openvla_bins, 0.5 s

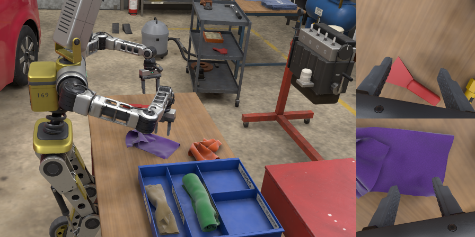R -76 63 1989, -7 87 49, 98 16 -14, 50. L -149 -152 2250, 0 94 35, -88 17 -44, 70. Base. Camera 1130, 7 -87 -49

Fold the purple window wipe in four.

151 144 114 122 181 157 116 128 128 128 128 128 128 161 128 128 128
